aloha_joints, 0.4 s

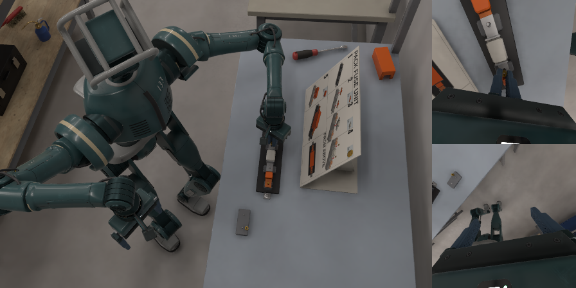R joints -17 129 39 106 -50 94 -144, 373 -297 333, 0 0 -100, 0 -100 0, 110. L joints 70 57 -74 114 -101 93 144, 415 244 63, 0 0 -100, -100 1 0, 9. Torso joints 403. Base. Camera 829 -428 1392, -37 35 -86, 78 62 -8
[1.217, 0.992, -1.298, 1.982, -1.756, 1.621, 2.522, 0.08, -0.296, 2.248, 0.678, 1.851, -0.869, 1.635, -2.506, 1.00, 0.403, 0.000, 0.000, 0.000]

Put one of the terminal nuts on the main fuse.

[1.204, 0.988, -1.306, 1.979, -1.771, 1.608, 2.524, 0.00, -0.296, 2.247, 0.677, 1.851, -0.870, 1.635, -2.506, 1.00, 0.403, 0.000, 0.000, 0.000]
